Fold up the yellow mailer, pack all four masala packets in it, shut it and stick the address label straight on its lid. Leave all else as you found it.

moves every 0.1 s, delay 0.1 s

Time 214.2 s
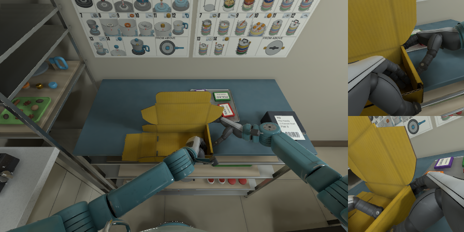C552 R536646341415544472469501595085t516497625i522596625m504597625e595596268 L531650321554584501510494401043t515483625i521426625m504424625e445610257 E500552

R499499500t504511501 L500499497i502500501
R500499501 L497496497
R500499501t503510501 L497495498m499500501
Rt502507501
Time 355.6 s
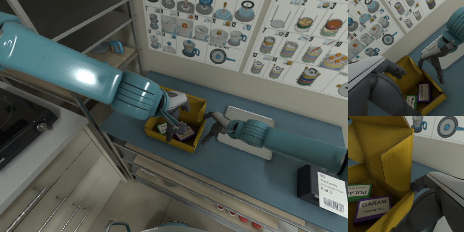C552 R530641344441581504507500600096t515488623i521606624m504606625e610581272 L504602322510599497457502410097t515512623i521395624m504394626e421525305 E500552

L506554494e512543505
L506555496500500500500e513544502
L505552497e512540499
L504549497
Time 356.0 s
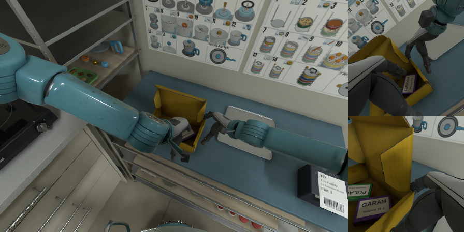C552 R530641344441581504507500600096t515488623i521606624m504606625e610581272 L507625319512599497459502409097t515512623i521395624m504393626e427543307 E500552

L504544498e504543492
L503540499e502540490
L502533500e503530491
L501524500e501523492
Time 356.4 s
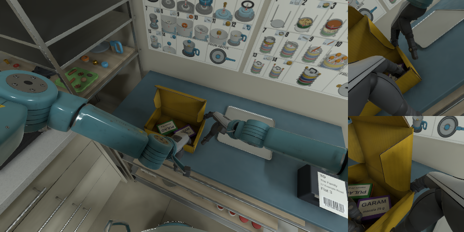C552 R530641344442581503507500600096t515488623i521606624m504606625e610581272 L509644318511599497460501409097t515512623i521395624m504393626e430560305 E500552

L500513499e499515494
L500505500
hold
L500500500
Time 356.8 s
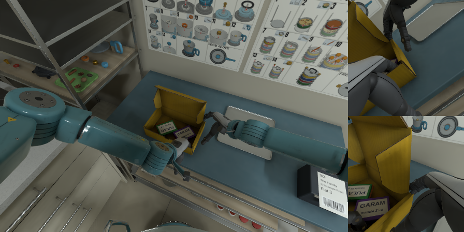C552 R530641344442581504507500600096t515488623i521606624m504606625e610581272 L509651318512599497459502409097t515512623i521395624m504394626e430567302 E500552

Lm500500499
hold
R499500500
hold
L501500502
L504500507i500499500
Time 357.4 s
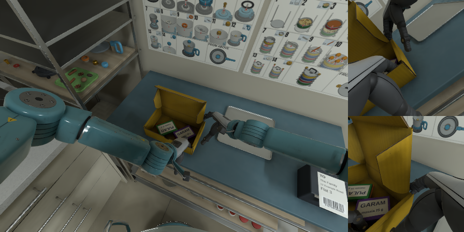C552 R530641344441581504507500600096t515488623i521606624m504606625e610582272 L509651318512599497459502409097t515513623i521395624m504394625e430567302 E500552

L506499512e503503499
L506499513e502505498
L504500512e502505498
L504500511e504502500
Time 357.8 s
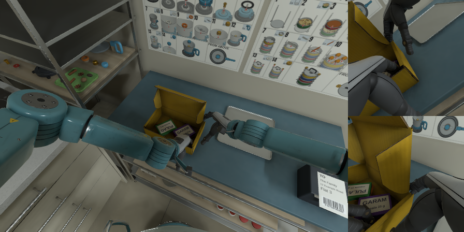C552 R530641344441581504507500600096t515488623i521606624m504606625e610582273 L511651322512599497459502409097t515513623i521394624m504394625e431568302 E500552

L502496508m500500501e502497502
L495483501e492488504
L483473496501499501500e481481504
L467478501502499505500e474479503
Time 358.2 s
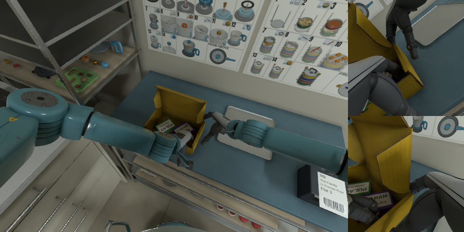C552 R530641344441581503507501600096t515488623i521606624m504606625e610582272 L511648325512599497459502409097t515513623i521394624m504394626e431566303 E500552

L455488510503500508500e471480500
L450495515504500510500e472481498
L449498516504500511500e474483496
L450501516504500511500e476486495
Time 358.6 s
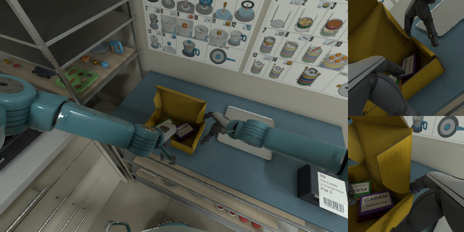C552 R530641344441581504507500600096t515488623i521606624m504606625e610581272 L494641328502600502460502408097t515513623i521394624m504394626e419557303 E500552

L456501515504500509500e480488495
L474501509
L492500503501500502500
hold
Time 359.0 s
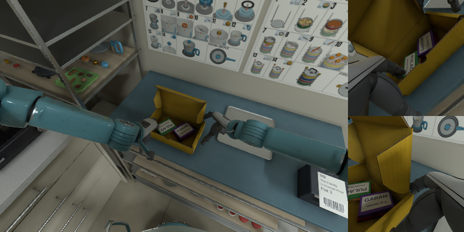C552 R530641344441581503507500600096t515488623i521606624m504606625e610581272 L476641334490599507460502409097t515513623i521394624m504394626e410553301 E500552

hold
hold
hold
hold
hold
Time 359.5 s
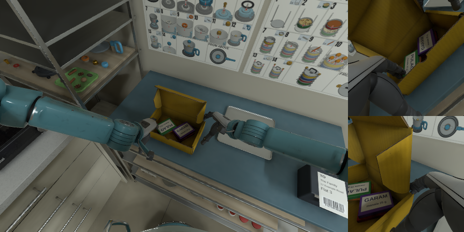C552 R530641344441581504507500600096t515488623i521606624m504606625e610581272 L476642334489599507460502409097t515513623i521394624m504394626e411553301 E500552

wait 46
L495506500500501500500
L490512500500503500500
L490515499500503500500
L494515500
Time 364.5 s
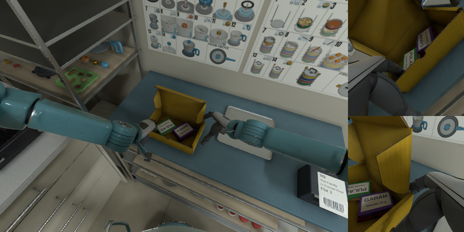C552 R530641344441581504507500600096t515488623i521606624m504606625e610581272 L474644334489599507458502409097t515513623i521394624m504394626e409554300 E500552

L497515500
L500514501
L503510504
L506503507i500501500
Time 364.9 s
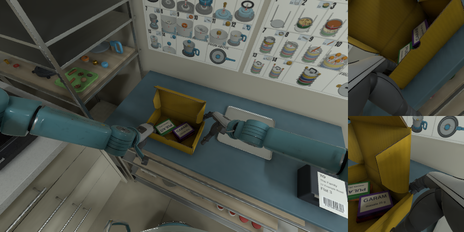C552 R530641344441581504507500600096t515488623i521606624m504606625e610581272 L472650334489599507457502410097t515513623i521393624m504394626e409558299 E500552

L509500504e509498505
L510499500
L511499498
L511498496
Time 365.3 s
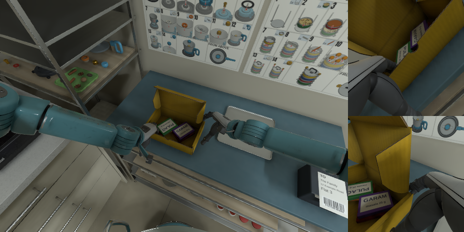C552 R530641344441581503507500600096t515488623i521606624m504606625e610581272 L475651335490599507457502410097t515513623i521395624m504394626e413558300 E500552

L506490494
L502479492500501500500
L503469494499502498500e491478502
L507464495498504497500e492473502
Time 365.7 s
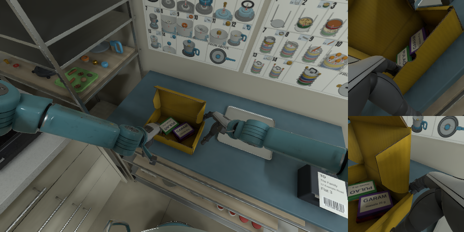C552 R530641344441581503507500600096t515488623i521606624m504606625e610581272 L478646333490599507456502410097t515513623i521394624m504394626e413557301 E500552

L510461496497505496500e493471502
L511462496498505496500e494473501
L507476498
L503491499499501499500
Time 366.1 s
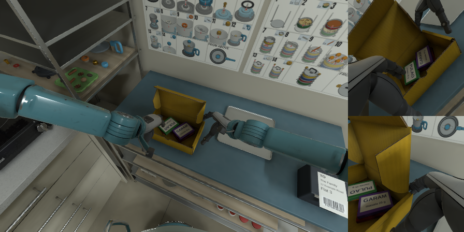C552 R530641344441581503507500600096t515488623i521606624m504606625e610582272 L482631331495600505451502413097t515513623i521394624m504394626e409545302 E500552

hold
hold
hold
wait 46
R499501496500501500500 L506480498499502499500t500496501i500510501m500504499
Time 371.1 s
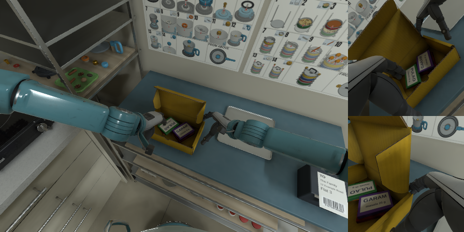C552 R530641344441581504507500600096t515488623i521606624m504606625e610582272 L483629331496600504450502413097t515513623i521394624m504394626e409544302 E500552

R498501493500502500500 L512460496498503497500t500490502i500515502m500510500
L515451496498504497500t500488501i500516501m500511499e501464500
R499499498 L516452497498504498500t500487500i500513500m500512500e505461500
L517453501498505499500t500489500i500504500m500512500
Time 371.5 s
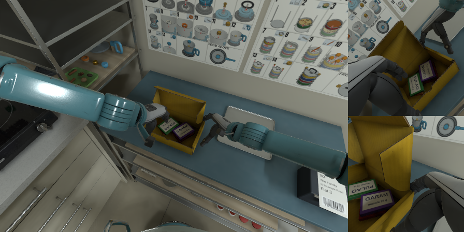C552 R530641343442581505508500600096t515488623i521606624m504606625e610583271 L487615330500600503447502415084t515504625i521408625m504402625e409535302 E500552

L518455505499505500500t500490500i500505500m500511500
L521459510499505501500t500490500i500508500m500504500
L524464515499504500500t500499500i500502500m500501500
L528473524499504500500t500495500i500503500m500503500e526482504
